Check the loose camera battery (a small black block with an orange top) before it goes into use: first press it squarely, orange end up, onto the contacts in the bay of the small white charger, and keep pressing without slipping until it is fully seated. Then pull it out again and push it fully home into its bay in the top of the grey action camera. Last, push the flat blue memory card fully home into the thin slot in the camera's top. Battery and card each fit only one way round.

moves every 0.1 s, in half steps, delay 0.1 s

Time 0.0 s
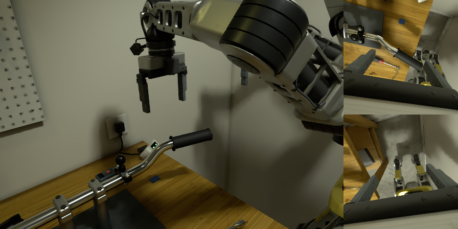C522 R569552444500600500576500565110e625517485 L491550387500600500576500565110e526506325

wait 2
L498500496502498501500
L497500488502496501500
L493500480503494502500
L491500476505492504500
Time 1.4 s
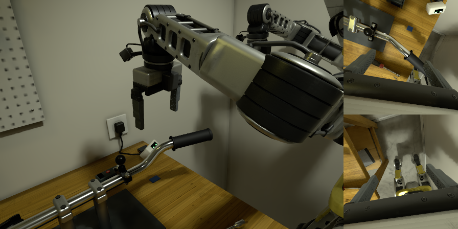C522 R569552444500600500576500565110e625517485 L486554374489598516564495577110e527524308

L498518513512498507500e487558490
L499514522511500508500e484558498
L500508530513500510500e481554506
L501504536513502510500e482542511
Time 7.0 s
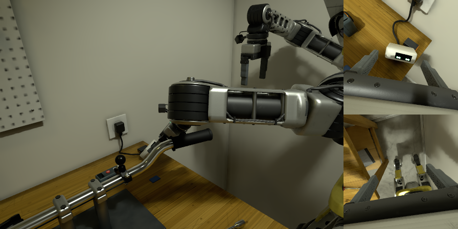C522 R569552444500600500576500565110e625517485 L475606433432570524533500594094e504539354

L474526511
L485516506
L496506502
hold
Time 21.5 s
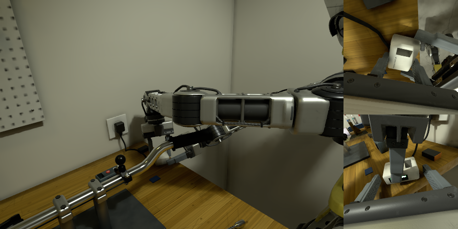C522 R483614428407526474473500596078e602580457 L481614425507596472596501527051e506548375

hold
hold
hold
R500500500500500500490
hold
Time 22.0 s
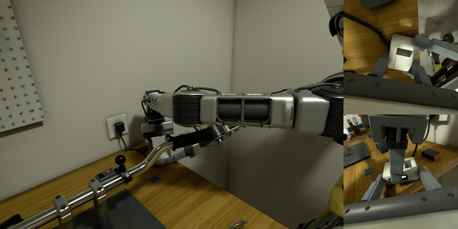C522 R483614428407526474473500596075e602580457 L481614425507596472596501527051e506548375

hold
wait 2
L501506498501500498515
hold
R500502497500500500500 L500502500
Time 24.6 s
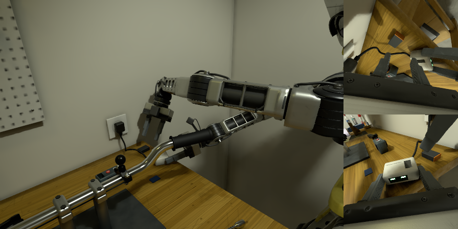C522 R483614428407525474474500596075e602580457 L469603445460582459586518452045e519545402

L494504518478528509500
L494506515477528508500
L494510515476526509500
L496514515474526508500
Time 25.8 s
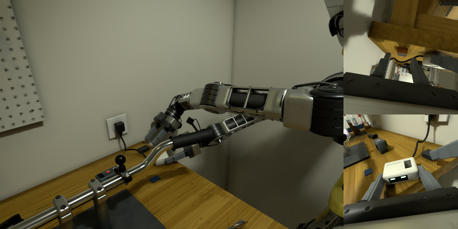C522 R483614428407525474474500596075e602580457 L468611451432557454556500417045e528555412

L487512490500500500503
L475524479500502500497
L475528477
L482520484
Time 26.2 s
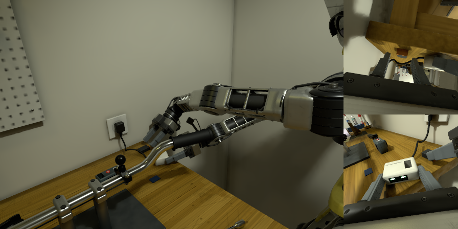C522 R483614428407525474474500596075e602580457 L465614448432557454556500417042e527557410

L490510493
hold
hold
L502500501500500500460
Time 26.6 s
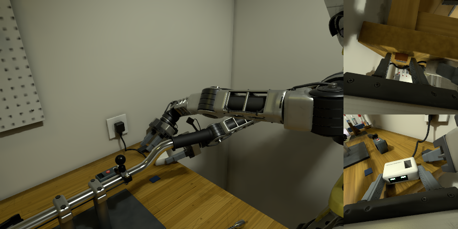C522 R483614428407525474474500596075e602580457 L463616447432557454556500417042e526558410

L502500501500500500460
L500500500500500500460
hold
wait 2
L502478501
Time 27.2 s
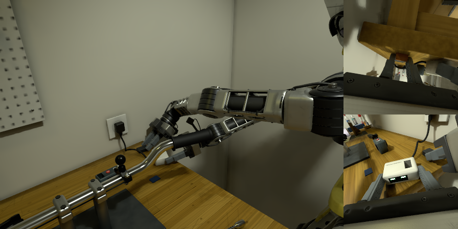C522 R483614428407525474474500596075e602580457 L463616447432557454556500417025e526558410

L503456502503500500500
L501442498514496498500
L499442492525490496500
L500452487536486495500
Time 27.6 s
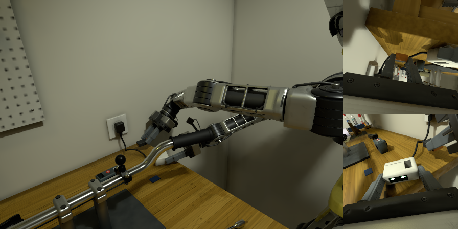C522 R483614428407525474474500596075e602580457 L464605447434562458558507419025e520548404

L504466488543482492500
L507476488544480491500
L507482488546480489500e466470438
L506488485544478488500
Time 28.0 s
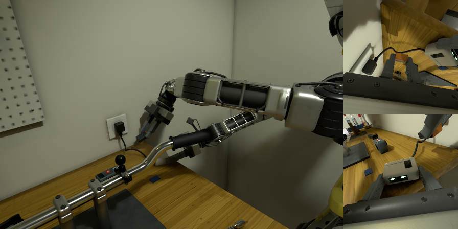C522 R483614428407525474473500596075e602580457 L465599444443578473569528434025e512540390

L509490484544476485500
L511494486542476484500
L511494488542476484500
L512496487540474483500
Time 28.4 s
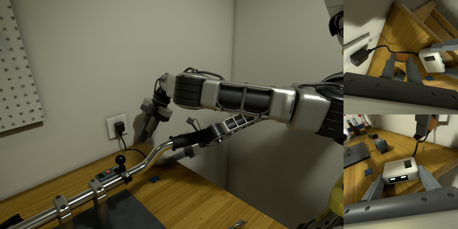C522 R483614428407525474473500596075e602580457 L467597441456589491583537458025e507538376

L512498487539474481500
L514500488538474479500
L517500488537474477500
L517500488535474476500e496506442
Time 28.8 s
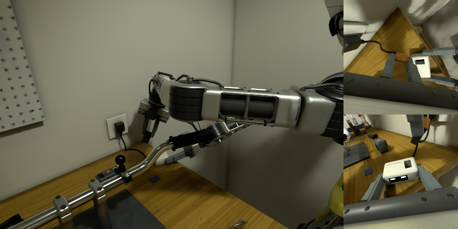C522 R483614428407525474473500596075e602580457 L470597438470595510594532486025e504541363

L518502489533474475500
L518502489533472472500
L518502486534472471500
L519504484533474469500
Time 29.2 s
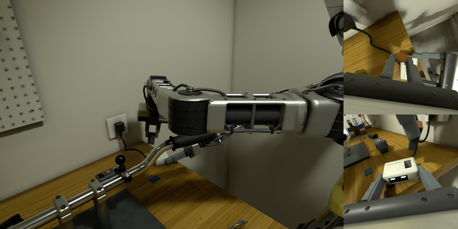C522 R483614428407525474473500596075e602580457 L474597436484594530598512512025e504543350

L522504484530476470500
L522506487522480474500
L518508489517484480500
L511506496511492488500
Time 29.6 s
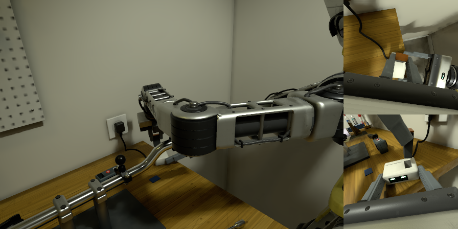C522 R483614428407525474473500596075e602580457 L478598433496589545596490527025e505547340

L504504498504498495500
L500500500
hold
hold
Le502490501
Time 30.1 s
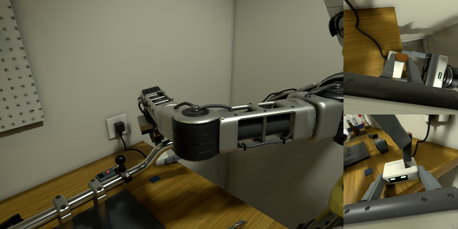C522 R483614428407525474474500596075e602580457 L479599432498589546595488528025e506547340

Le502478501
Le502470501
Le501468506
Le502468504
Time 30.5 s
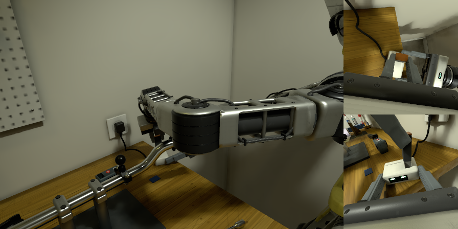C522 R483614428407525474474500596075e602580457 L479599433497589546595488528025e506541340

Le501468508
Le504466505
Le503468510
Le504464511
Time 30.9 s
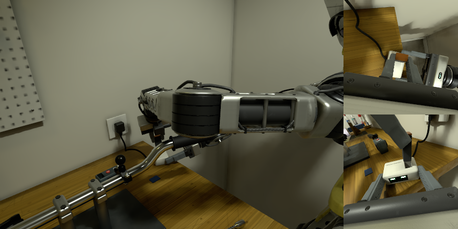C522 R483614428407525474474500596075e602580457 L479599433497589546595488528025e506534342

L500500500e506464509
Le506464512
Le506466515
Le508466516
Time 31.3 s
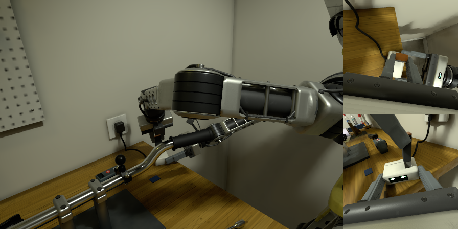C522 R483614428407525474474500596075e602580457 L479599433498589546595488528025e508527344

hold
hold
hold
L500510497
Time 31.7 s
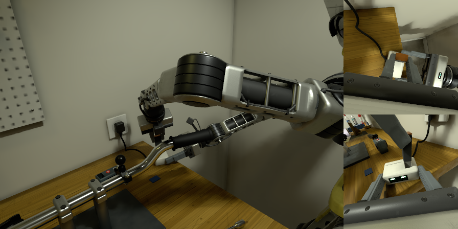C522 R483614428407525474474500596075e602581457 L479599433497589546595488528025e508524346

L498516496
L498516499500502500500e495516496
L500510500e495516496
L500506500e496514495
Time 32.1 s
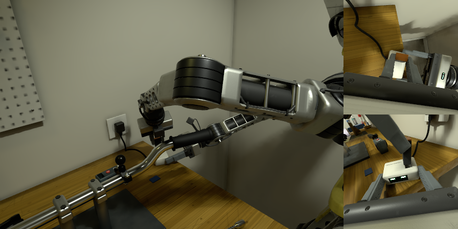C522 R483614428407525474474500596075e602580457 L479602432498589546595488527025e507527345

L499504502e497512498
L496502502e497510500
L496502502e497510500
L496502502500496500500e498508499
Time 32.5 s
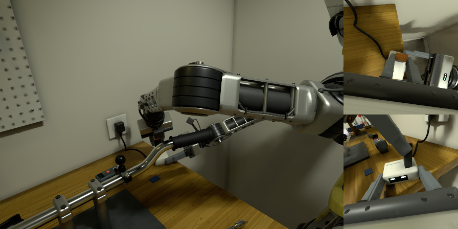C522 R483614428407525474474500596075e602580457 L478602432498589546595488527025e507529345

L498502503502494501500e498508499
R503500500 L500504500507496508500e500514483
L501506498512500514500e502522467
L501508496515504516500
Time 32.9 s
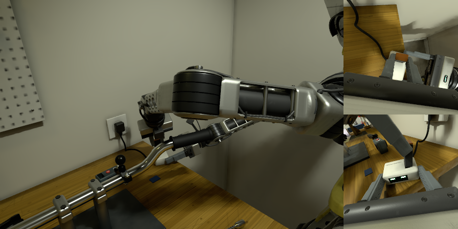C522 R483614428407526474474501596075e602580457 L478603433494587548595490529025e507532341

L502508494515506516500e504530461
L501508496510504513500e504528468
L502506497507502508500
L503504500
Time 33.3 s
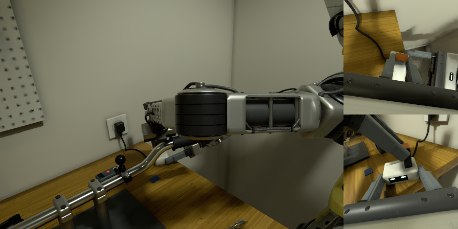C522 R483614428407526474473500596075e602580457 L479604432488582556597497525025e508537335

hold
L500502500500500500500
hold
L500504500
L500508500
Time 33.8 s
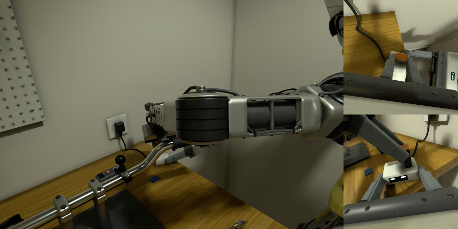C522 R483614428407526475474500596075e602580457 L479604432487581557597497525025e508538335

L500512500
R501500498 Le498510503
L500506500498500499514
L500506500500500500510
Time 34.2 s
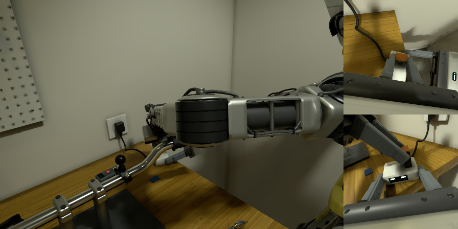C522 R483614428407526474474500596075e602580457 L479606431487581557597497525037e507539335

hold
hold
L500498500497500500500
L500496500487498498500
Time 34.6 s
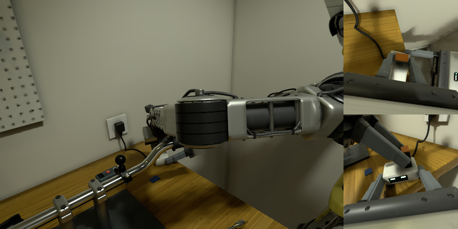C522 R483614428407526474474500596075e602580457 L479606432487581557597498525035e507539335

L499496502478498496500e492496531
L499494504474500495500
L500496503472500494500e491498543
L499492504472500494500
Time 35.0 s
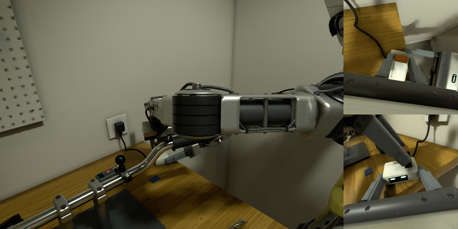C522 R483614428407526474473500596075e602580457 L479605432490590541596499526035e506537343

L500496500475500494500
L499496502484500498500
L500498500
hold
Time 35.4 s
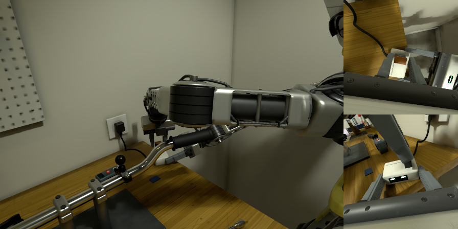C522 R483614428407525474473500596075e602580457 L479604432492595530596500526035e505536349

hold
L501500498
L501500496500500500465
hold
hold
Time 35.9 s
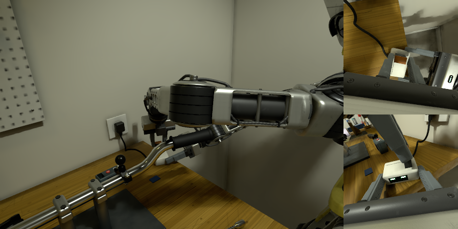C522 R483614428407526474473500596075e602580457 L479604432492595530596500526025e505536348

hold
L500502500
L500506500
L500512500
L500516500
L500518497
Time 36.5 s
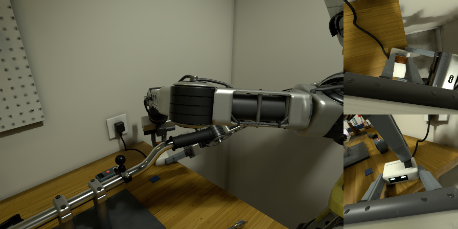C522 R483614428407526474474501596075e602580457 L479605432492595530596500526025e505536349

L501520498
L501520498
L500520500
L500518500
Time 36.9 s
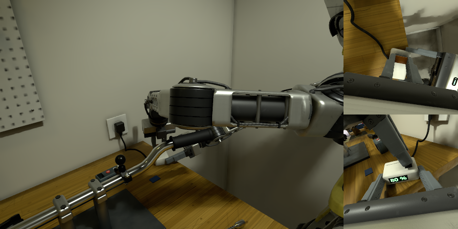C522 R483614428407526474474501596075e602580457 L479607432492595530596500527025e505537349

hold
hold
hold
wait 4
L500514497
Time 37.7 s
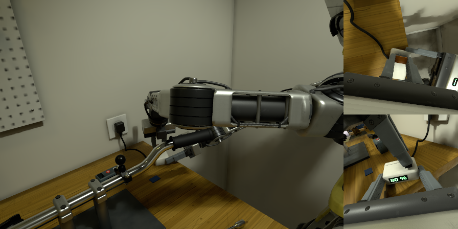C522 R483614428407526475474501597075e602580457 L479607432492595530596500527025e505537349

L500510497
L501506496
L499500494
L499494494
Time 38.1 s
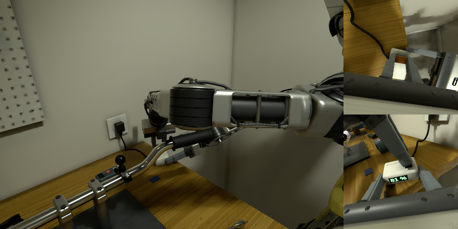C522 R483614428407526474473500596075e602580457 L479607432492595530596500527025e505537348

L500490497
L500484500
L500478500
L500474500
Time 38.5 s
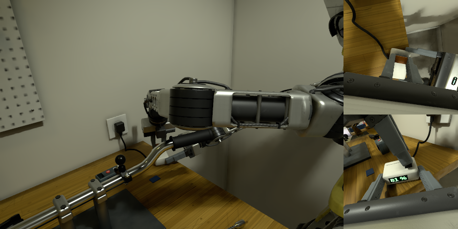C522 R483613427407525474473499596075e602581457 L479605431492595529596500527025e505537348

L500474500
L500474503
L499472502
L499472502e503484500
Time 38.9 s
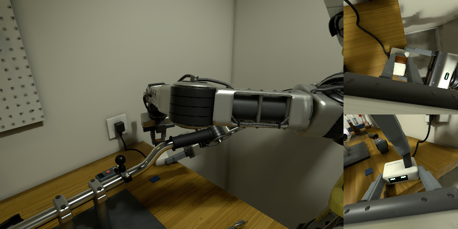C522 R483614428407525474473500596075e602580457 L479600432492595530596500526025e505535347

L502474501
L502484501
hold
hold
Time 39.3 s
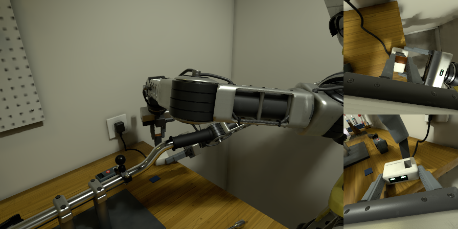C522 R483614428407526474473500596075e602580457 L479596432492595530596500526025e506533348

L486488495500496500500
L474474488498490499500
R498498503504500501500 L467472481497478498500
R495494506510500503500 L464480478495464496500
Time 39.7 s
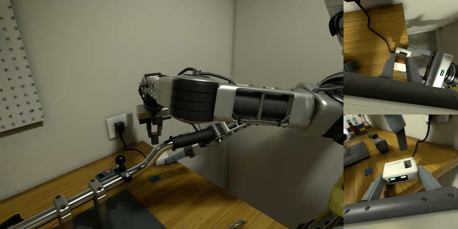C522 R483614428407525475474498596075e602580457 L475592430490596528594500534025e506532347

R496492509516500505500 L463486475492458497500
R494492511519500504500 L466490475492458497500
R493494512518500503500 L467490473496456499500e502486504
R494496511515500504500 L469492472494456501500
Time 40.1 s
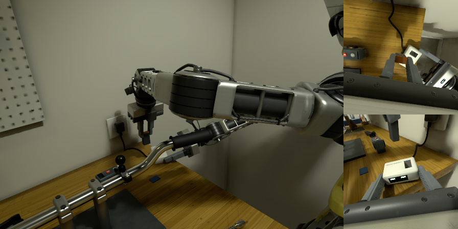C522 R481612431406526478474485595075e602580456 L467589424485597520578500562025e506530348

R496498509510500503500 L470492473496458502500
R498498506506500502500 L471496471496458502500
R499498504503500502500 L470498470498458503500
R499500502502500501515 L471498471498458503500e500508497
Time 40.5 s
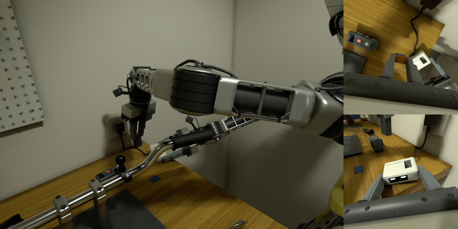C522 R481612432405525479474479594075e601580456 L461588418479597511555503584025e506529348

R500498500 L471500471498456503500
R500496500500500500513 L471502471499456504500
R499496502 L470500473500458507500
R503496500 L471500471500458507500
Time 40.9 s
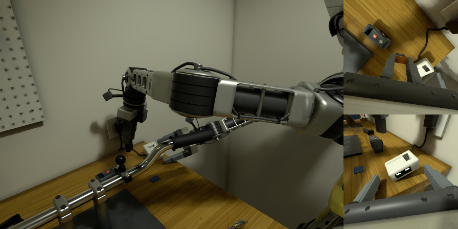C522 R481612432405525479474479594100e601579456 L454588412473596502525505597025e506530348

R523490502e524520528 L474500471500458507500
R547484510 L473500470500458510500
R572482521 L474502471502458511500
R588480526 L474504471503458512500
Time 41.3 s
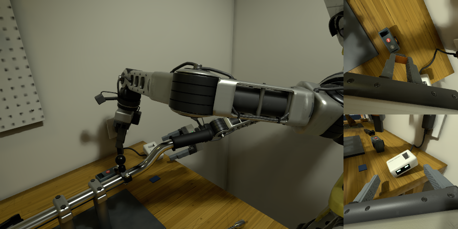C522 R490609434405525480474479594100e610585466 L449589405467594494493505600025e506531349

R593482529 L473506473503460512500
R593480529 L472506474503460512500
R591478528 L473506475505460514500
R589474528 L475506474506460515500
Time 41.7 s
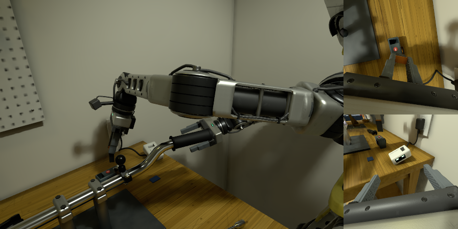C522 R510604440405525480474479594100e629590479 L443590400462591485463500593025e506532349

R590470527 L479508472506460515500
R591468528 L480512470506462515500
R591472528 L483516472505468514500
R501502506 L504496505498504499500
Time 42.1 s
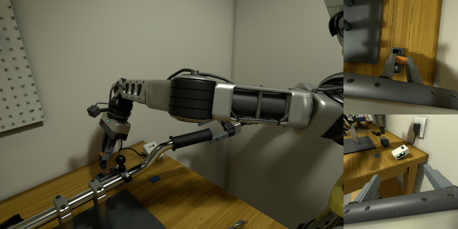C522 R523600444405525480474479594100e640589486 L438593393458588478440490579025e505534349

hold
hold
L502500501
R500500503
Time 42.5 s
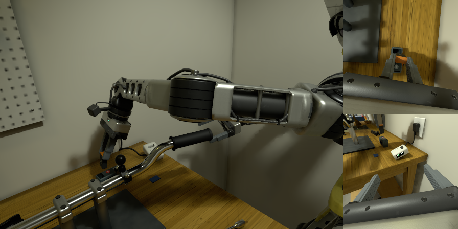C522 R523599443405525479474479594100e640589486 L440591395459589480446493584025e505533349

hold
L497502498502494501500
L493508492504486505500
L491514488505484506500
L494516485505484506500e497518490
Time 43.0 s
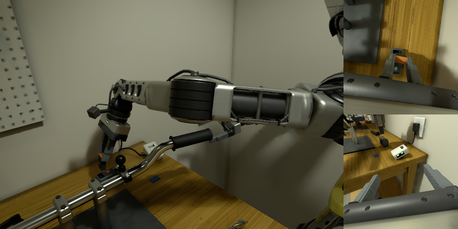C522 R523599443405525479474479594100e640589486 L438593394458588479440490579025e505534349

L497514490502488504500
L500514497
L500510503
L502508501
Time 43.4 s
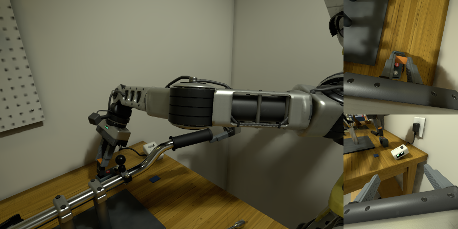C522 R523599443405525479474479594100e640589486 L438596392457588478436488576025e505537348

hold
L502504501
hold
L503502502
